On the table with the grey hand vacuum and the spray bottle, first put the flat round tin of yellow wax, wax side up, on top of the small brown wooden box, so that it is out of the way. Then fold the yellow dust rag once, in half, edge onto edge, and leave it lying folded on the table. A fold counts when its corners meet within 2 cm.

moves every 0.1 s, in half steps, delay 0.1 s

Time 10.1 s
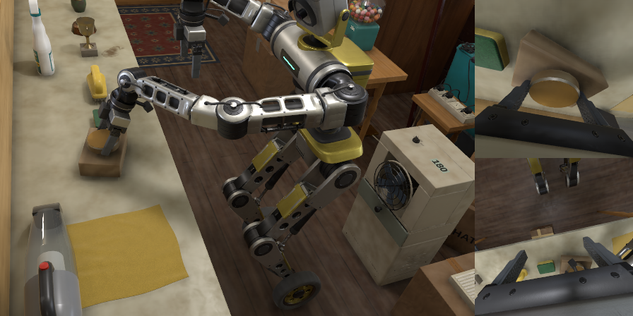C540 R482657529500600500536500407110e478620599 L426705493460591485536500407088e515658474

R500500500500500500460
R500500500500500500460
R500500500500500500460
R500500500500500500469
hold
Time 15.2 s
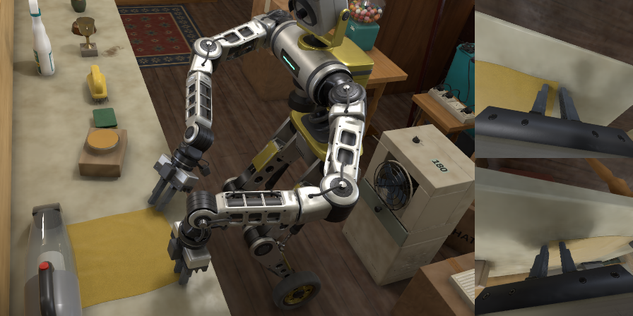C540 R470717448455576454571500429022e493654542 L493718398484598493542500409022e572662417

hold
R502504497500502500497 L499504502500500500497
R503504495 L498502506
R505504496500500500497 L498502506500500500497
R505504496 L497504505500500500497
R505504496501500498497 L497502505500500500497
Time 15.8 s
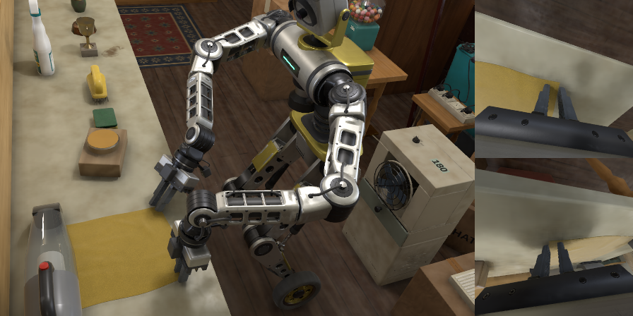C540 R470717447454576454571500429015e493655542 L493718399484598492543500409017e572662417

R505504496 L497502505500500500497
R504504498503500499497 L497504505500500500497
R504504498 L498504503500500500497
R501504498500500500497 L499502502500500500497
hold
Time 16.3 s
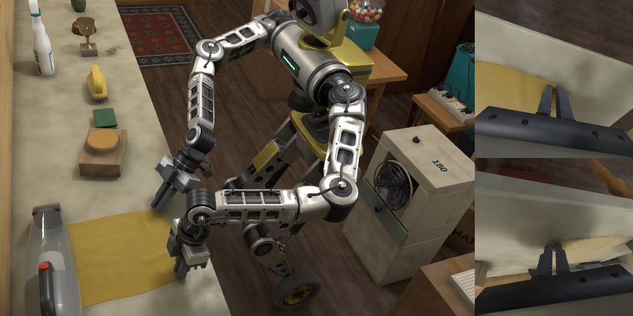C540 R471717447454577455571500429008e494655541 L492718400484598492543500410010e572662417

R500504500500500500497 L500504500500500500497
hold
hold
R512502508501500498507 L510500507
R527498521 L526496518
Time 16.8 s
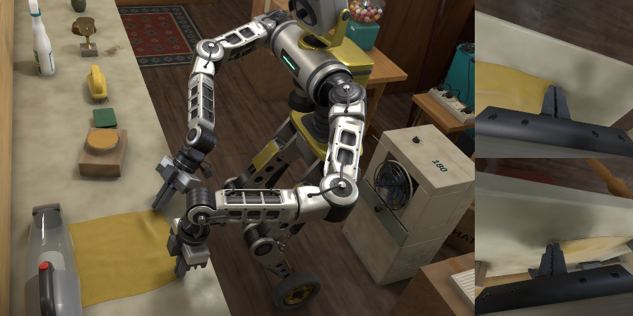C540 R471717446454576454571500429002e494655541 L492718400484598492543500410002e572662417

R542492534 L543492532
R554486545 L555486543
R561484549 L562484548
R562484548 L562484548
R557486544 L558486543
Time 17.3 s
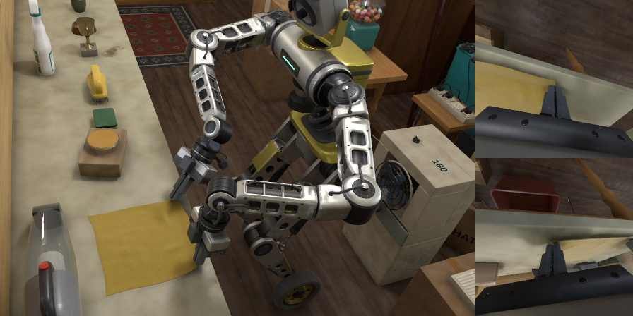C540 R483715456455576454571500429002e489649546 L504716409484598492543500410002e585660415

R549488539 L550488537
R539490532 L540490530
R530492523 L530492523
R520496514 L519494515
R508498506 L508498506
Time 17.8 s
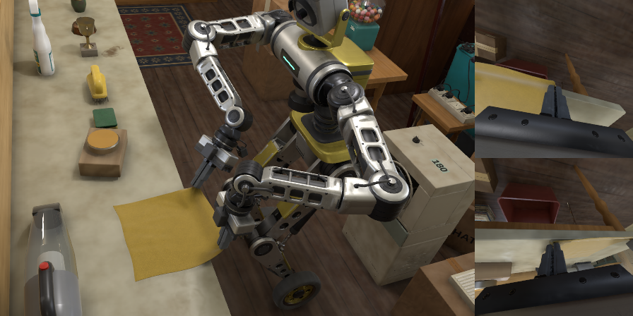C540 R495711466455577454571500429002e486645550 L516712419484598492543500410002e597655415

hold
hold
hold
R483488493499500502500 L485488494
R466476486 L466474486
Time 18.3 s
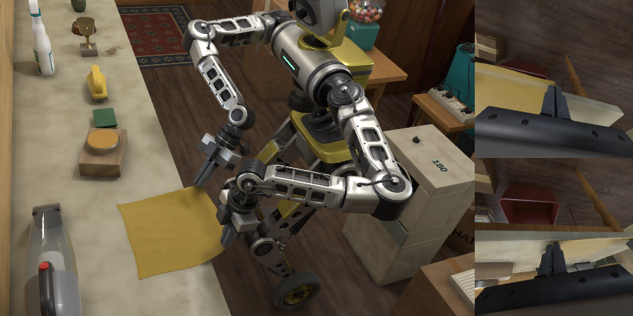C540 R496711466455577454571500429002e486645550 L517712419484598492543500410002e598655415

R450464480499500502500 L452464479e456502496
R444456476498500503500 L445458474
R438454474 L442454472
R436458473496500502500 L437458471
R432474472496500502500 L433474471
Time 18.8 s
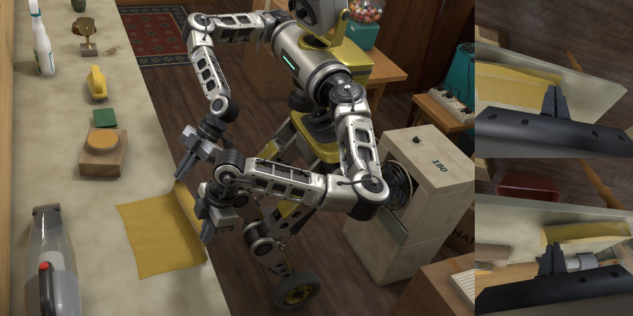C540 R482700460453575453571500429002e486640551 L503701413484598493543500410002e585656415

R428494470498500503500 L430494468
R431520469498500503500 L432520468
R436540473497500505500 L438540470
R444548476 L445548474
R452548479498500503500 L453548477
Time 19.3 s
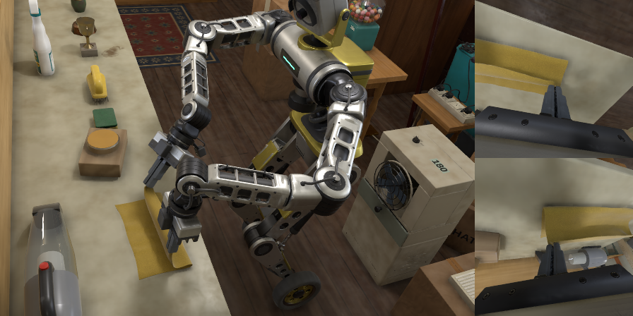C540 R463703452451572451571500429002e487645549 L485704405484599493543500410002e566659418

R460542484 L462544481
R469536488499500502500 L470536484
R478528492499500502500 L479528488
R487522494 L486520493
R492512497 L493510495
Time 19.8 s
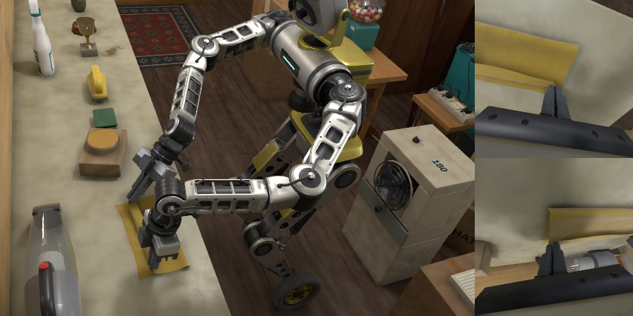C540 R454713448450571450571500429002e491654544 L476714401484598493543500410002e555662423

L497502498
hold
hold
hold
R500500500500500500540 L501500498500500500540
R500500500500500500540 L501500498500500500540
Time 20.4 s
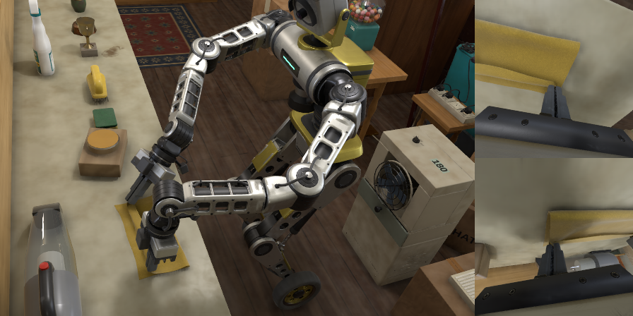C540 R454714447450571450571500429003e491655544 L475715400484598493543500410002e554662424

R500500500500500500533 L500500500500500500536
hold
L499498502
R503488502 L502488501
R505472506 L505474503
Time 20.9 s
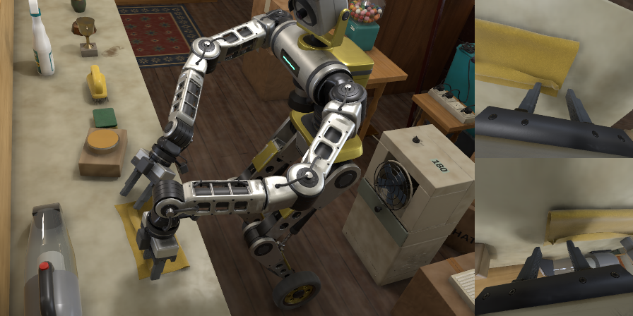C540 R454714448450571450571500429049e491655544 L476715400484598493543500410049e554662423

R508454510 L510456502e512476489
R509442516 L516442501
R510434524 L523434499
R511432530 L527432497
R511438530 L526436494
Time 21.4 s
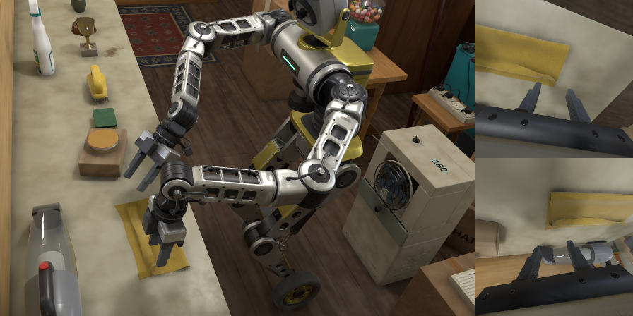C540 R456699452450571450571500429049e487646549 L480701400484598492543500410049e558657421

R509446526 L523444494
R507456522 L518456495
R505468518 L515466496
R503482509 L508480498
hold
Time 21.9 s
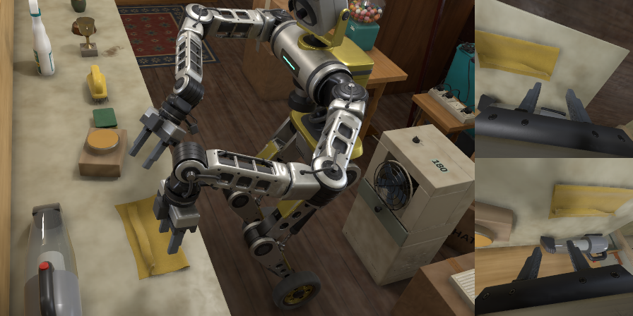C540 R458687458450571450571500429049e483636557 L485688399484598492543500410049e562652419

hold
hold
R501526491500500500477 L495524511501500498471
R501554481 L490550525
R502574472 L487570533501502496500
R503580471 L486574534501500496500
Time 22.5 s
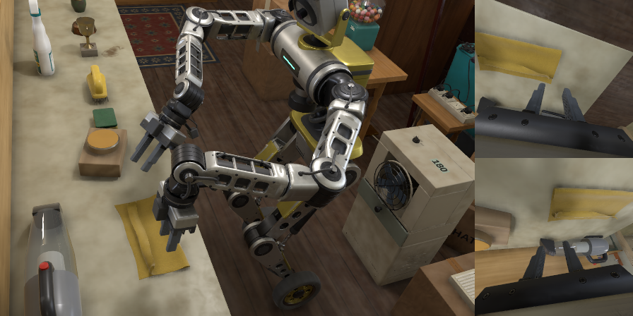C540 R458692456450571450571500429026e484639555 L484693402485599493543500410021e562654419

R501578474 L486572531502500497500
R494568477 L487568523e491518506
R489554478 L489558512
R485542483 L492546502
R486530488 L494534498
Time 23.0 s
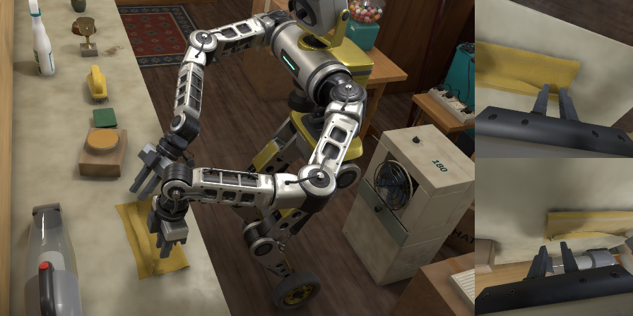C540 R458711449450571450571500429026e489652546 L481711408487599494542500409020e559660421

R488520492 L496524499
R495510497 L496510499
hold
L500500500
hold
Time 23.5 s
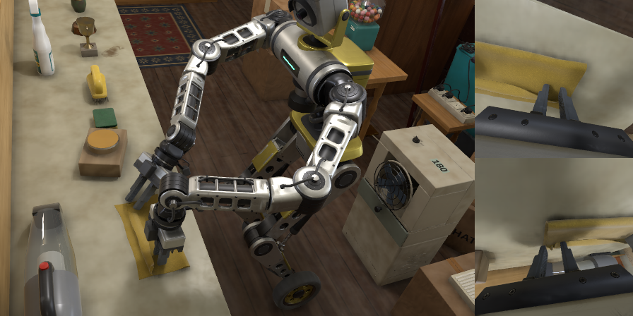C540 R455716447450571450571500429026e492656543 L479717408487599494542500409020e558663422

hold
R498500499500500500497
hold
R500500500500500500497
hold
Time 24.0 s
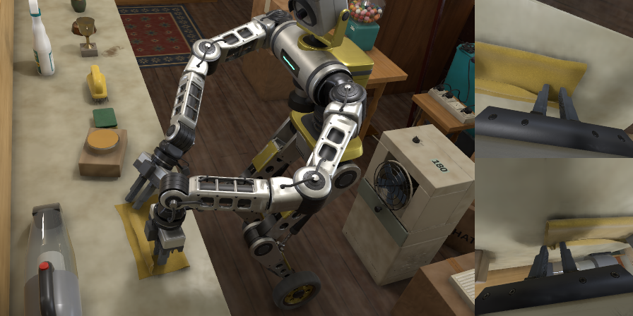C540 R455716447450571450571500429023e492656543 L479717408487599494542500409020e558663422

R500500500500500500497
hold
R500500500500500500497
hold
R500500500500500500497
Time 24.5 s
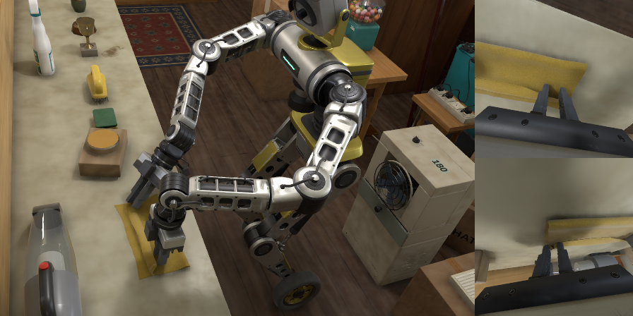C540 R455716447450571450571500429014e492656543 L479717408487599494542500409020e558663422

hold
R500500500500500500497
hold
R500500500500500500497
hold
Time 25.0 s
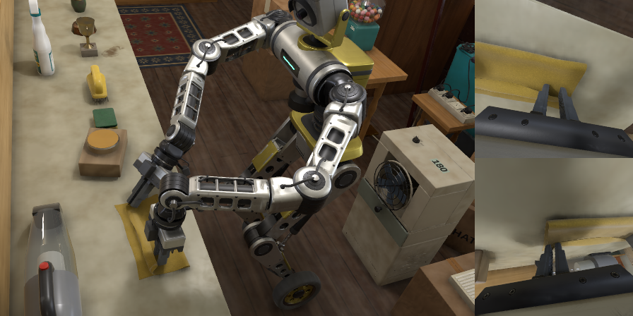C540 R455716447450571450571500429002e492656543 L479717408487599494542500409020e558663422

hold
hold
R500490500 L497500498501500498500
R498478499 L491502496501500496500
R494472498 L486500495501500496500
R491472499 L485500494502500497500
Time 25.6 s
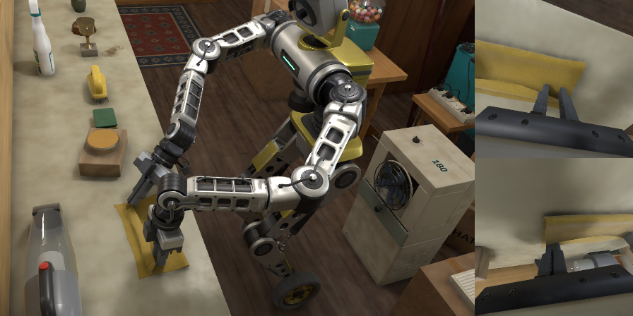C540 R455714447450571450571500429002e491655543 L479717408489599495542500409020e556663423

R488476496 L484496491
R485482494 L480496491
R483494493 L477496491
R482506495 L478498490
R486514495 L480500491
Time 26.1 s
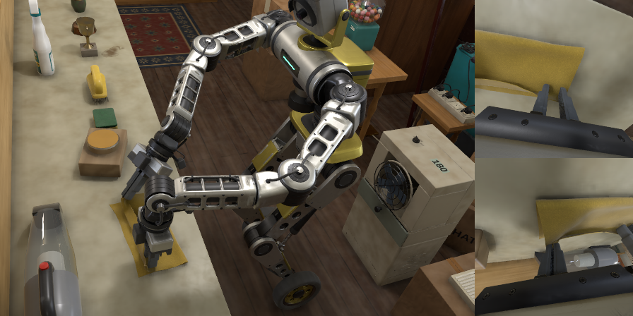C540 R452708446450571450571500429002e492653543 L474716406490599496542500409020e549662426

R492516497 L481504492
R494516498 L486504493
R493514500 L489504495
hold
hold
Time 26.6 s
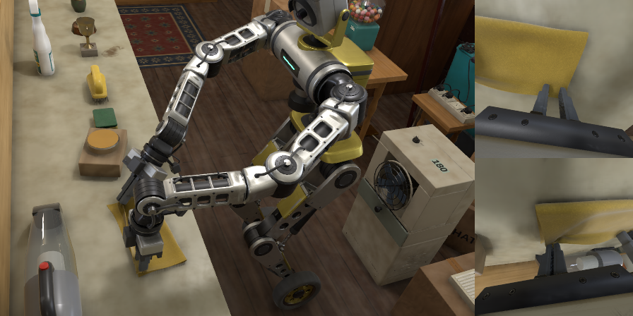C540 R449713445450571450571500429002e494657541 L469717403490599496542500409020e542661431

R500500500
hold
R500500500500500500529
hold
hold
hold
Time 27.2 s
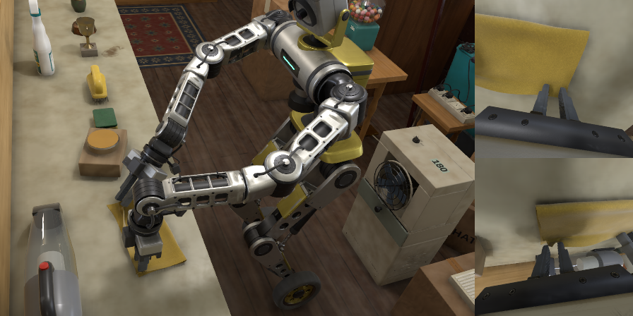C540 R449713445450571450571500429030e494657541 L469717403490599496542500409020e542661431

R500498500 L500498500
R501484503 L503486499
R503468507 L504472501
R506450516 L510454502
R508438527 L515442503
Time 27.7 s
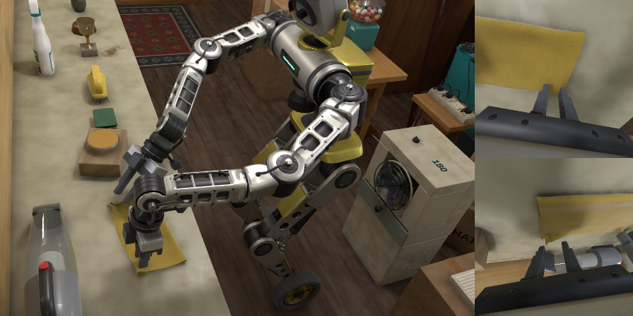C540 R449706447450571450571500429031e491652544 L470711404490599496542500409020e544659429

R505432542 L520432502
R502432553 L524430500
R501440552 L526438498
R503450546 L523448499
R502462536 L518458498
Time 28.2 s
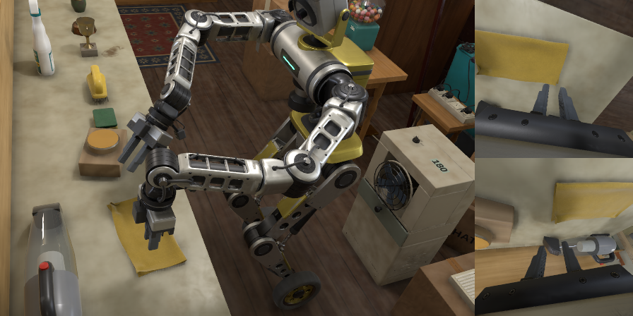C540 R450691458450570450571500429031e483640555 L476696404490599495542500409020e549654425

R501470527 L514466497e510480492
R500484514 L507482500
R499494504
L500502500
hold
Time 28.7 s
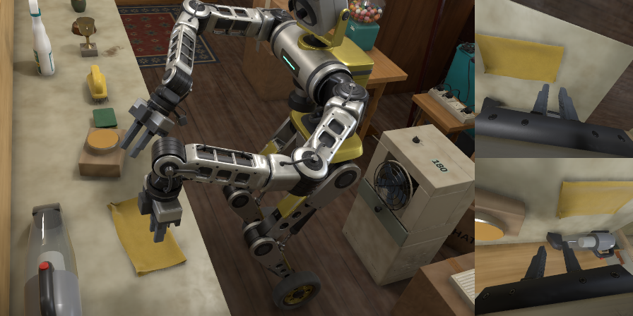C540 R450685463450571450571500429031e481635562 L478690403490599496542500409020e552651423

R502500504500500500540 L498500503500500500486
R507496522500500500540 L486508517
R514492544500500500540 L474516533
R518490561500500500540 L459524552499498502500
R523490572500500500535e482488568 L448532564498498503500
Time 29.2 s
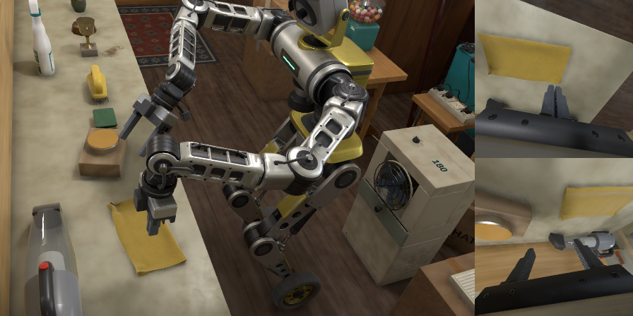C540 R453684470450571450571500429089e479633567 L474692408490599496543500409002e550652424

R522490574 L442536574498498503500
R521488568 L439536577498498503500
R519490560 L439536577497498505500
R518492551 L439538577498498506500
R514494544 L444540571499498504500
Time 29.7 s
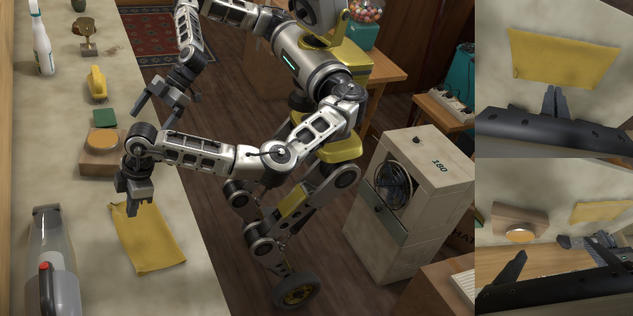C540 R458681488450570450571500429110e475630584 L458702429487599493544499410002e538656433

R509494533 L452540559
R506498516 L463542543499500502500e468506539
R502500504 L473544528
R500500500 L483538515501500503500
L489530512
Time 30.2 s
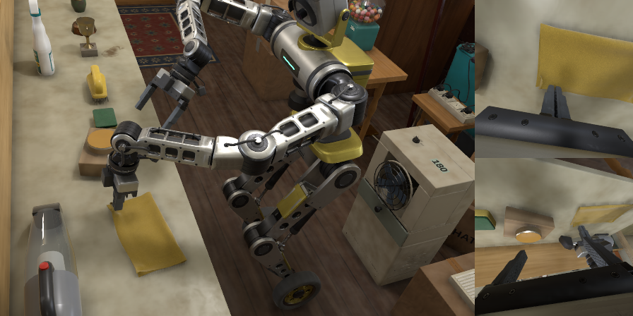C540 R460680494450571450571500429110e475629591 L447713441485599492545500411002e528659445

L492520512
L493510514
L493504514
L493502514
L491502513
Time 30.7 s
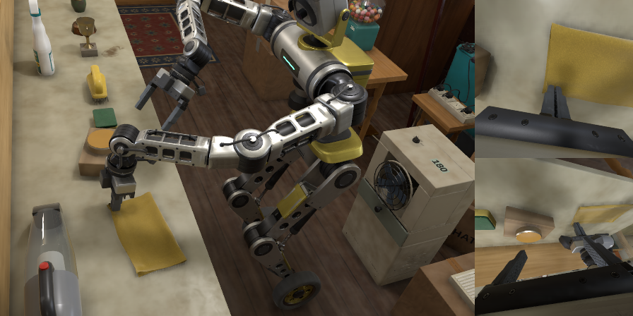C540 R460680494450571450571500429110e475629591 L445717445485599493545500411002e526662448

L493502510
L495504507
L498504503
hold
L500500500
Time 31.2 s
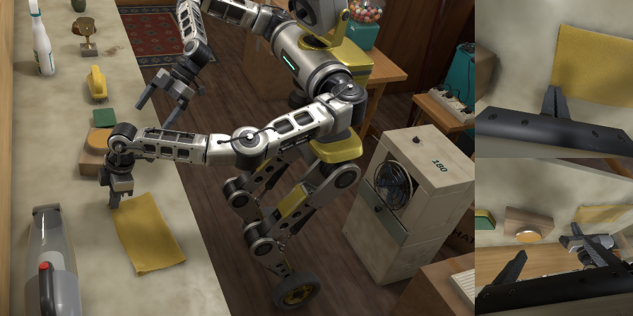C540 R460680494450571450571500429110e475629591 L444718447485599492545500411002e524662451

L503484499
L505466496
L510450492
L517446490
L519452486
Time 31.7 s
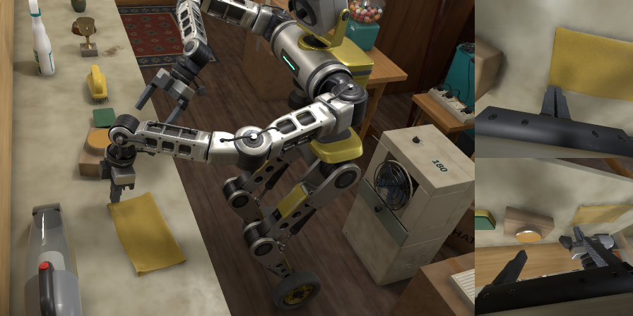C540 R460680494450571450571500429110e475629591 L445710446484598492545500411002e526659448

L515464489
L509480494
hold
hold
hold
L518488488500500500540
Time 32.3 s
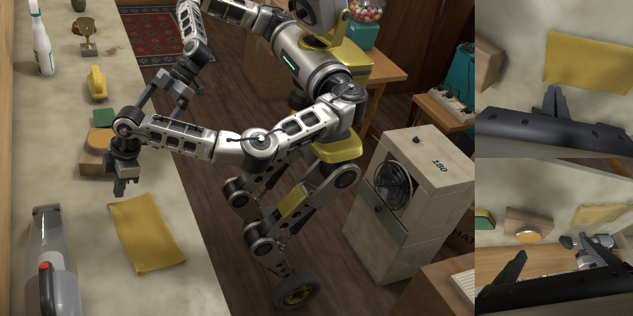C540 R460680494450571450571500429110e475629591 L448703444484598492545500411002e528657444

L539474476500500500540
L554464464500498500540
L562460460500500500540e553488444
L565460460500500500540e556484447
L561460462501500498538
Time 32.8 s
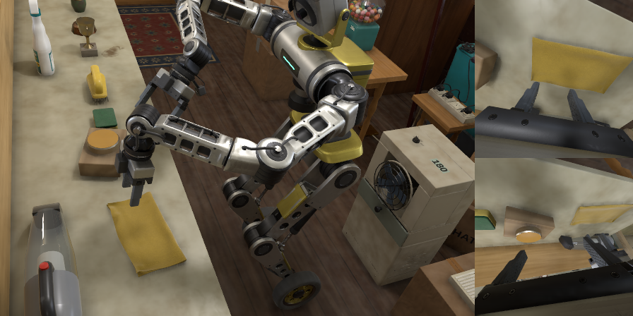C540 R460680494450571450571500429110e475629591 L459696437484598492545500411072e538655433

L553464466
L545470470
L538478477
L527482482
L515490489
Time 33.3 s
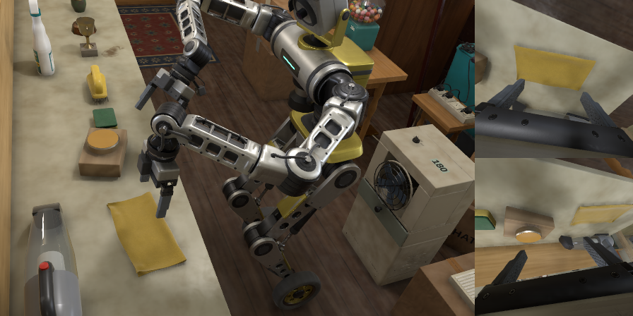C540 R460680494450571450571500429110e475629591 L473687428484598493545500411110e550653424

L505496496
hold
hold
hold
hold
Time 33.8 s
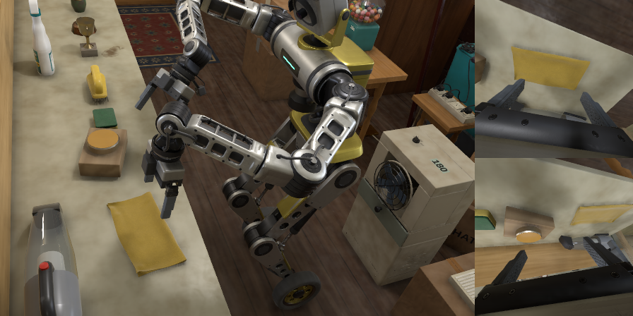C540 R460680494450571450571500429110e475629591 L475686427485599493545500411110e552652423

hold
hold
hold
hold
hold
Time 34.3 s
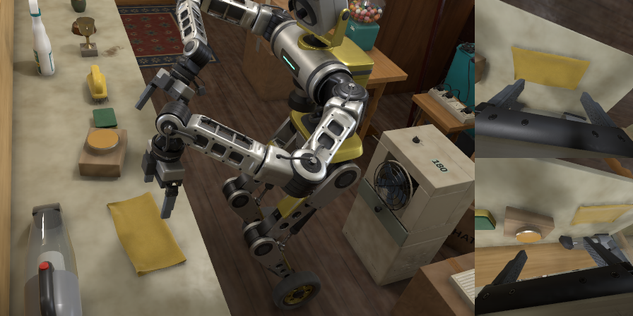C540 R460680494450571450571500429110e475629591 L475686427485599493545500411110e552652423

done
